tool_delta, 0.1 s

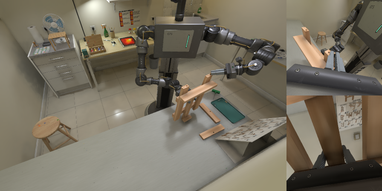R 345 724 633, 50 -1 -86, 86 0 50, 48. L 451 526 697, -88 37 30, 32 1 95, 6. Base. Camera 975, -1 73 69, 100 2 0

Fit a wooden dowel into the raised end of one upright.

R505500499500501500490 L492500503500500499494 B500500500
